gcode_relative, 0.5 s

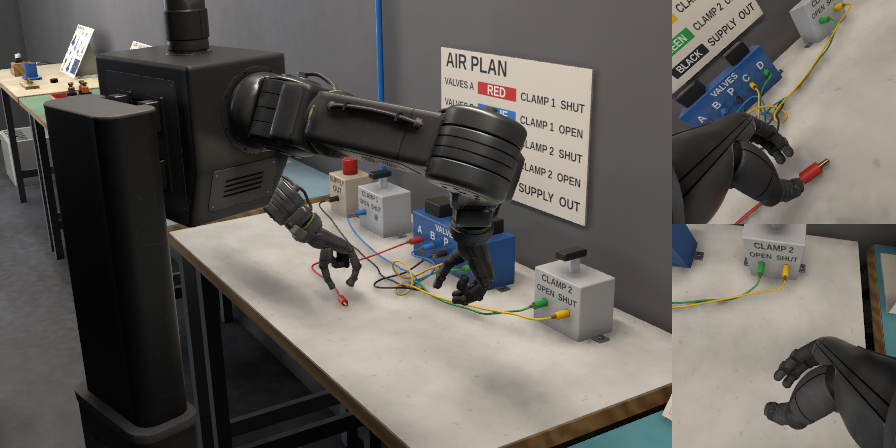R 314 -280 151, -27 61 -75, 62 -48 -62, 24, tips 13 21 105, 20 58 106, 6 58 105, -8 34 56, -18 33 50. L 393 71 41, -2 -11 -99, -91 41 -2, 25, tips 13 -21 104, 19 -58 105, 5 -58 105, -9 -34 56, -18 -33 50. Base. Camera -638 -1108 688, 62 72 -32, 74 -67 -5

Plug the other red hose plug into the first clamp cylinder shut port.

T1 G91 G1 X0.0 Y0.0 Z0.0 A0.0 B0.0 C0.0 S24.5
T2 G91 G1 X-0.7 Y-1.9 Z-21.6
